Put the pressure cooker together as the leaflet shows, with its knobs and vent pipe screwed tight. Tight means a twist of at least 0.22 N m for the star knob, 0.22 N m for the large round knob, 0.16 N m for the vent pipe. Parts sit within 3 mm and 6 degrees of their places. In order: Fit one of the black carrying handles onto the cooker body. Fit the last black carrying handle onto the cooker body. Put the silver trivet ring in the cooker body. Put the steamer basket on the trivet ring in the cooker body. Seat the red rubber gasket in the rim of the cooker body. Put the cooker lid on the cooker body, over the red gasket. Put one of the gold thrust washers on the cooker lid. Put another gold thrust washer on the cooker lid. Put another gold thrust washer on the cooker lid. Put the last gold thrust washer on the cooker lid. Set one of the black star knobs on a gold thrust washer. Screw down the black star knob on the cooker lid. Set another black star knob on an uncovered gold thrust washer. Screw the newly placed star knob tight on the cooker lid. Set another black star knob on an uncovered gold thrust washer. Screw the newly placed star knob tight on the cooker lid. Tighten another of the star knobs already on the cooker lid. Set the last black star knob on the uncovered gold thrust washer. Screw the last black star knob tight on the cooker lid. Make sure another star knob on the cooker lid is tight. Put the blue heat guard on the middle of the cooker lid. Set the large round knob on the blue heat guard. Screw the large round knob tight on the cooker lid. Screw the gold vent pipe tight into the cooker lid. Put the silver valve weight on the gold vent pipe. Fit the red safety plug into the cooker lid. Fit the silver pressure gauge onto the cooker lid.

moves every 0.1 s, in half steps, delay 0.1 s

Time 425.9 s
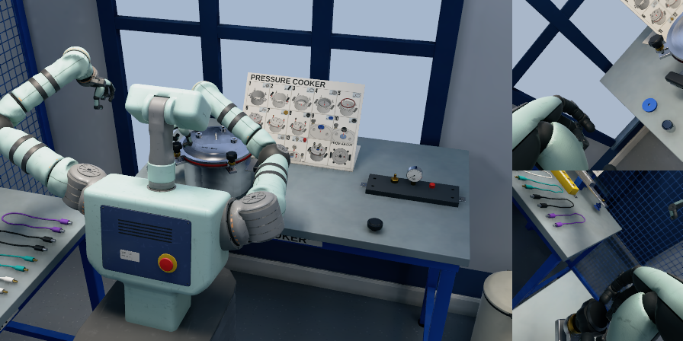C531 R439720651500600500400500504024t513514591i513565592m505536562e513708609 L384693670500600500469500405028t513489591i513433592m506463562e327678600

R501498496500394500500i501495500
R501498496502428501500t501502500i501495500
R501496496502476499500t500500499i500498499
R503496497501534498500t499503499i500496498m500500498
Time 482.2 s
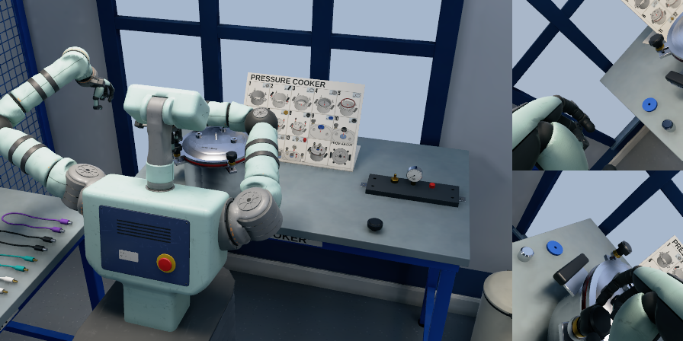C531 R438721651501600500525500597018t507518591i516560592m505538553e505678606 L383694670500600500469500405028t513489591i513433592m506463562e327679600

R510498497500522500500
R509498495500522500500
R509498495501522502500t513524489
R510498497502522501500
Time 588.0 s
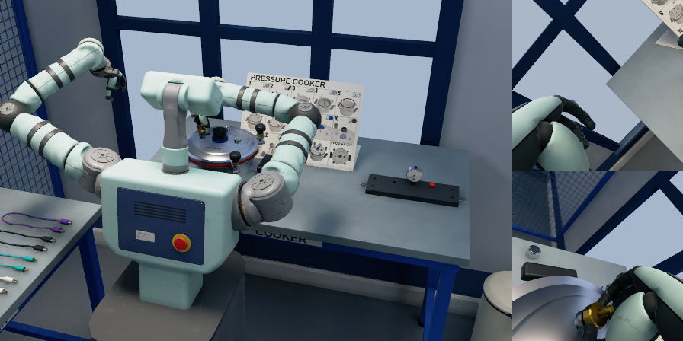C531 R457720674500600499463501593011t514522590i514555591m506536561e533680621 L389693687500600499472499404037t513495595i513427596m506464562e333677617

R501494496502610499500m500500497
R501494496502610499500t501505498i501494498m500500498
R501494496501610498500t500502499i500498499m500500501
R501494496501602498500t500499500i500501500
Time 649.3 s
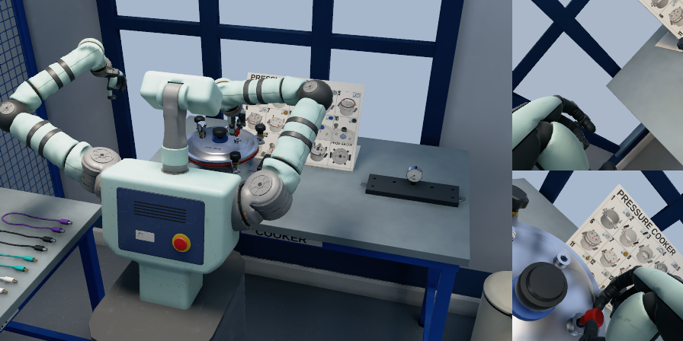C531 R485716665500600500545500589006t515525590i516551592m505537553e540659608 L390693687501600500471500404025t513486591i513435592m506463563e333676617

hold
R504496499
R506496498
hold
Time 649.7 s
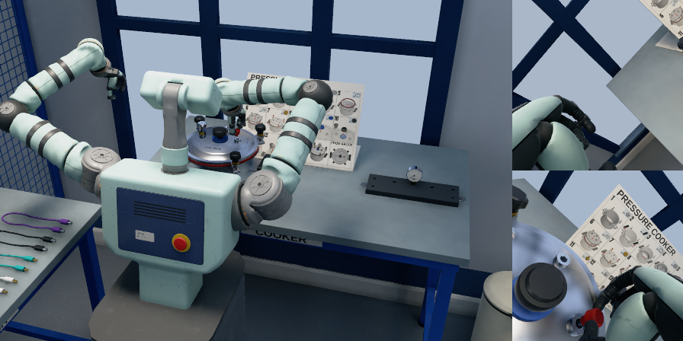C531 R486716665500600500545500589006t515525590i516551592m505537553e540659608 L389693687501600500472500404025t513486591i513435592m506463563e333676617

hold
R501498498
hold
R501498498499500498500
R501496498498500492500
R499496498496500487500t501506498i501491495
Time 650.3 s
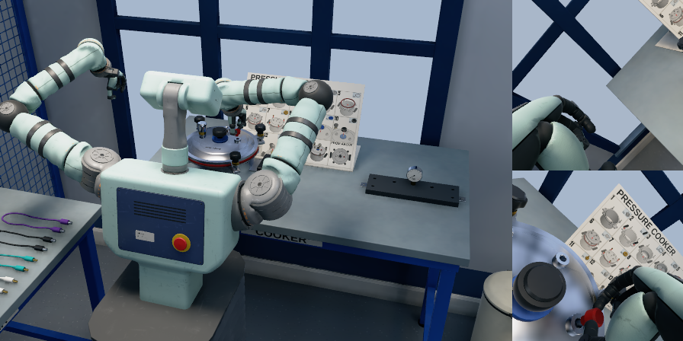C531 R486716665500600499545500589006t515525590i516551592m505537553e540659608 L390693687501600500471500404025t513486591i513435592m506463563e333676617

R499496498494500481500
R499496498492500481500
R499494498493500483500
R501496498497500489500
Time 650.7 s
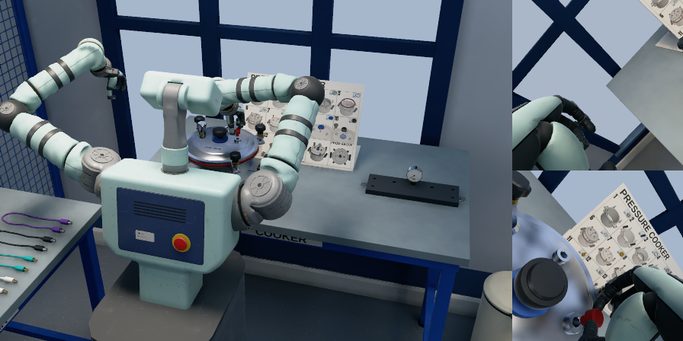C531 R486715665513599495545499589007t515525591i516550592m505537553e534657609 L389693687501600500472500404025t513486591i513435592m506463563e333676617

hold
R501498498499498498500
hold
R501496498
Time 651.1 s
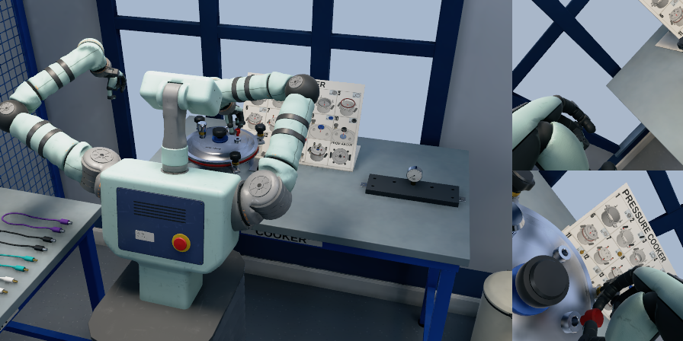C531 R486715665518598493544498590007t515525591i516550592m505537553e531656610 L390693687501600500471500404025t513486591i513435592m506463563e333676617

R501498498
R501504498
R501508498
R501508498
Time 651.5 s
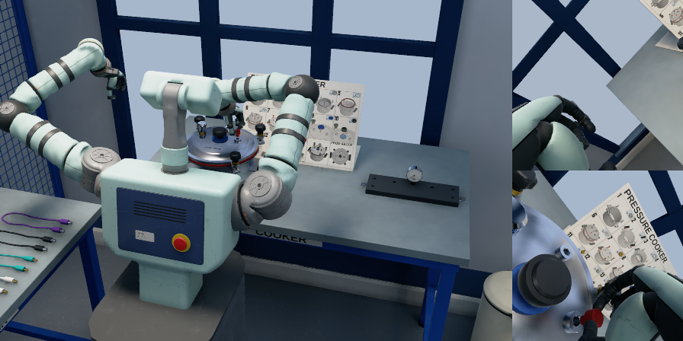C531 R486716665518598493544498590007t515525591i516550592m505537553e531657610 L389693687501600500471500404025t513486591i513435592m506463563e333676617

R501508498
R501508496
R501508496
R501506498
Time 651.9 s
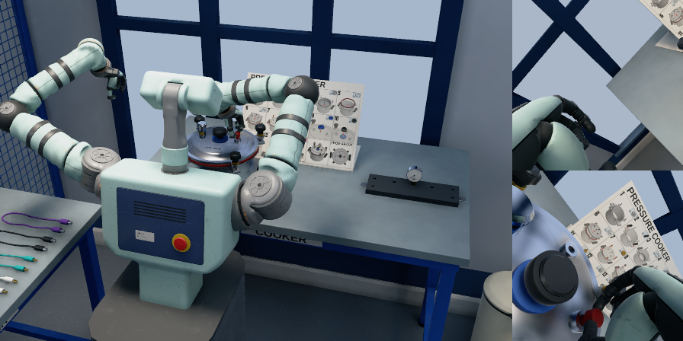C531 R486719665518598493544498590007t515525591i516550592m505537553e531658611 L390693687501600500471500404025t513486591i513435592m506463563e333676617

hold
R501498498
hold
hold
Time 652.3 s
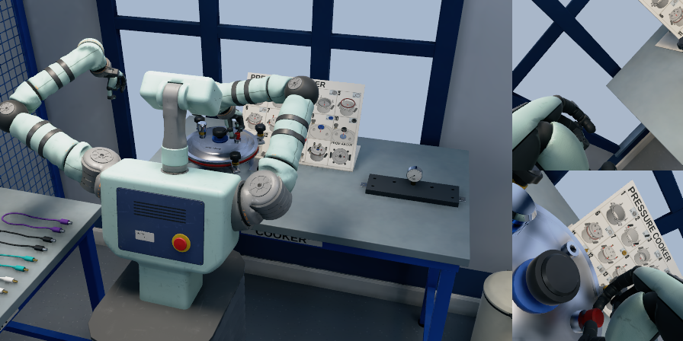C531 R486719665518598493544498590006t515525591i516550591m505537553e531658611 L390693687501600500471500404025t513486591i513435592m506463563e333676617

hold
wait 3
Rt502512495i502488492
Rt503517492i503484489
Rt502518491
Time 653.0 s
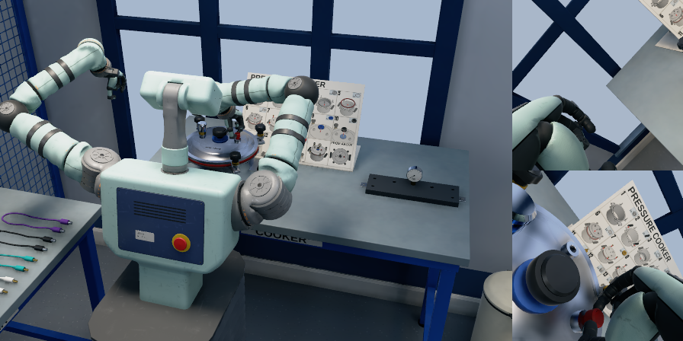C531 R486719665518598493544498590007t515525591i515550591m505537553e531658611 L390693687501600500471500404025t513486591i513435592m506463563e333676617

Rt502519491i504483489
R503504497
R501508498
R501514498
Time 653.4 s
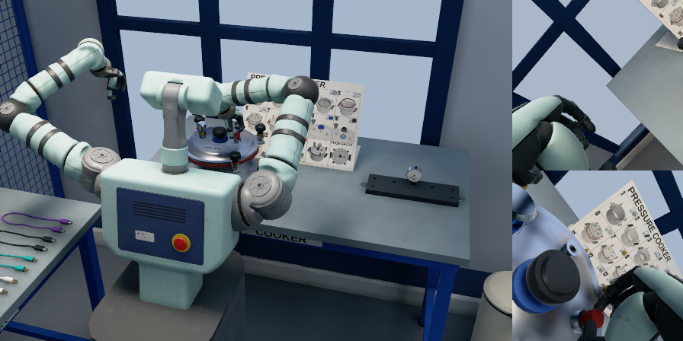C531 R486719665518598493544498590006t516525591i515550591m505537553e531658611 L389693687501600500471500404025t513486591i513435592m506463563e333676617

R503516497
R503520497
R501522498
R501516498t502519490
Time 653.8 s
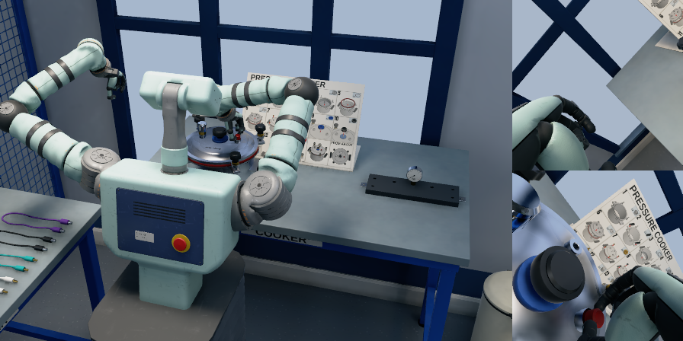C531 R486721665518598493544498590007t515525590i515550591m505537553e531659612 L389693687501600500471500404025t513486591i513435592m506463563e333676617

hold
hold
R501504498
R501494498
